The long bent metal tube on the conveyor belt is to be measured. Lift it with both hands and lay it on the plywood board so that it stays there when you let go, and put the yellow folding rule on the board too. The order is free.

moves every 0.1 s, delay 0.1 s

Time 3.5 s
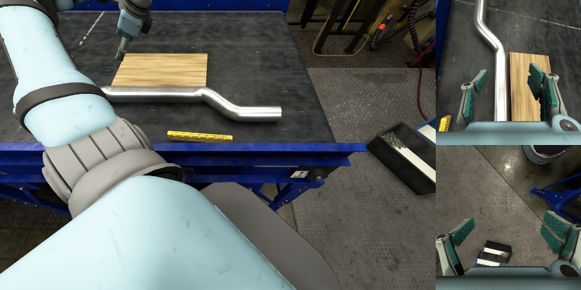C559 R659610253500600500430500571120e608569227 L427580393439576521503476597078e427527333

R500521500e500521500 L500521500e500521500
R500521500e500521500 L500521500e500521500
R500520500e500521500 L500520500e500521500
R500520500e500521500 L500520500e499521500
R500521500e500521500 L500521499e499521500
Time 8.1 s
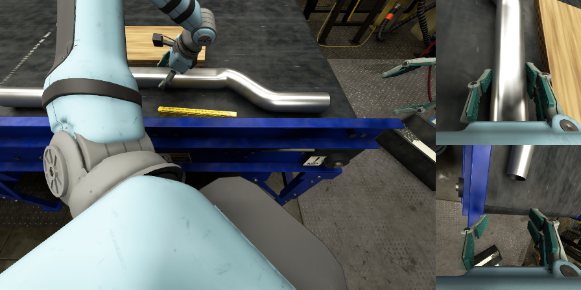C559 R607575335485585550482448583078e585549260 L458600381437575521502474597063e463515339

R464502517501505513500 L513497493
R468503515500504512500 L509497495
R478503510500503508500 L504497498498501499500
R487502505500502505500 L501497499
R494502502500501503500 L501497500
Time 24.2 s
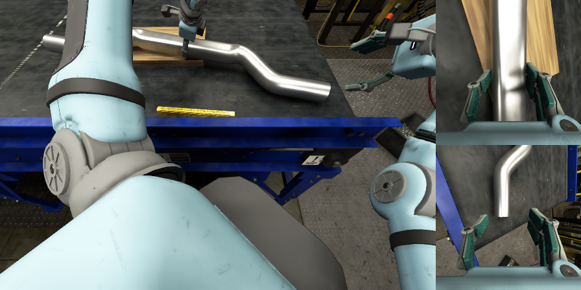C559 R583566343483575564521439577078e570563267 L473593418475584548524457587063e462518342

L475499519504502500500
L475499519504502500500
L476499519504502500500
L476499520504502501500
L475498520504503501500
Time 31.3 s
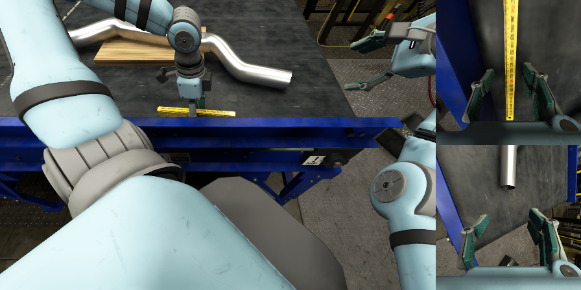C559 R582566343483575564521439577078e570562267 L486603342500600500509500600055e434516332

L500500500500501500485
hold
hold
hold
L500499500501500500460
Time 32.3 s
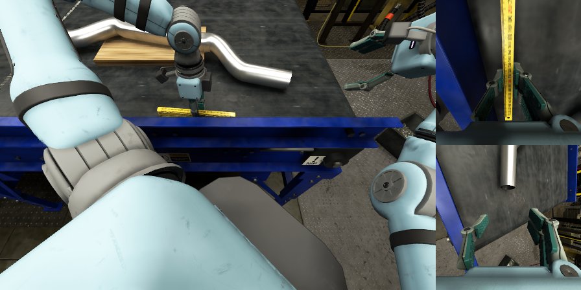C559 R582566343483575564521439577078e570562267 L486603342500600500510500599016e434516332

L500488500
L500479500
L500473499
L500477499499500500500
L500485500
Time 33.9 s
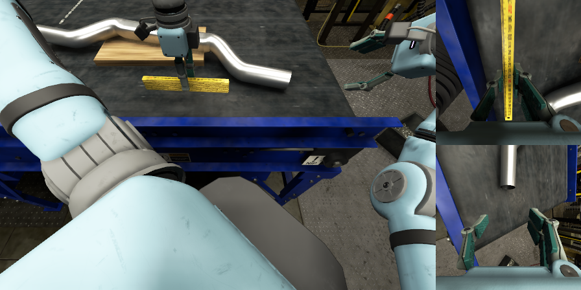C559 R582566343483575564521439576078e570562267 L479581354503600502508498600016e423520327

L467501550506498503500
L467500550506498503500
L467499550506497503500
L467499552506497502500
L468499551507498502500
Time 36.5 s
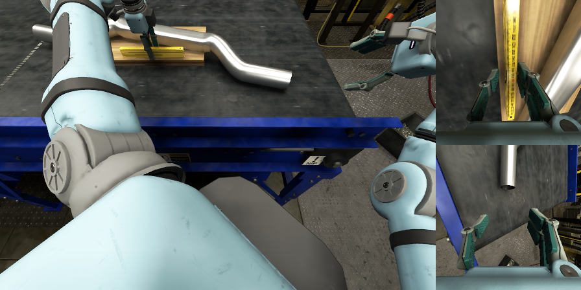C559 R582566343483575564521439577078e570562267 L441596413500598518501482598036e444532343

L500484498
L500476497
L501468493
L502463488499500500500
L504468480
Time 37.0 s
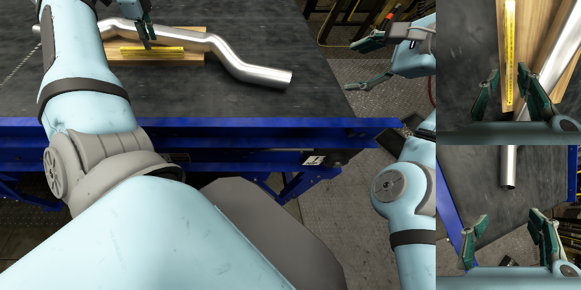C559 R582566343483575564521439577078e570562267 L441584411500598518501482598036e442527341

L505476474
L506478471
L506480471
L504485477
L503491485
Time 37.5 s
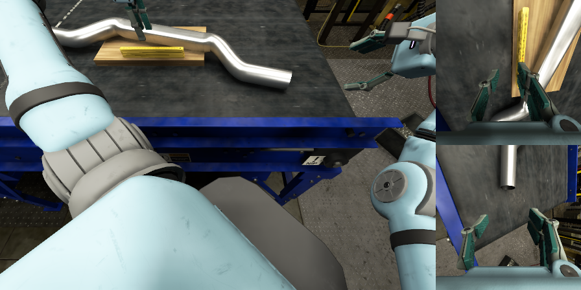C559 R582566344483575564521439577078e571562267 L444570398500598519501481598036e428522331

L502496492
hold
hold
hold
hold
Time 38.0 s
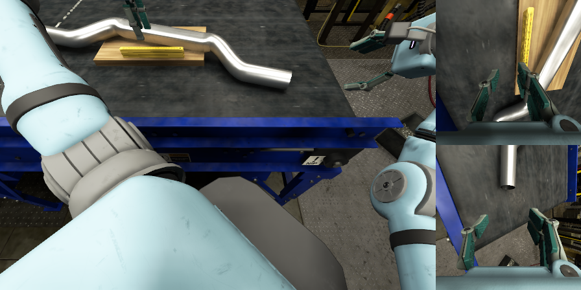C559 R582566343483575564521439577078e570562267 L445569395500599517501483598036e425522329

hold
L500499498
hold
hold
hold
hold
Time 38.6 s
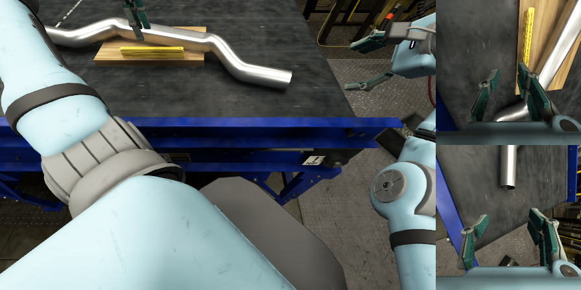C559 R582566343483575564521439577078e570562267 L445569395500599517501483598036e425523329

hold
hold
hold
hold
hold
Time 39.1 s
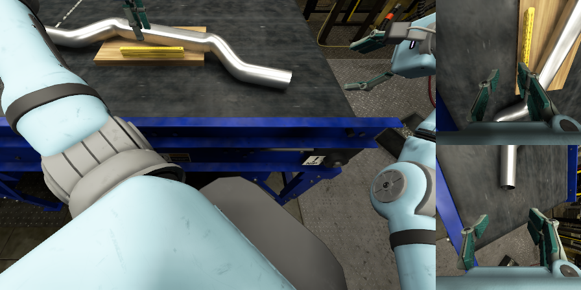C559 R582566343483575564521439577078e570562267 L445569395500599517501483599036e425523329

done
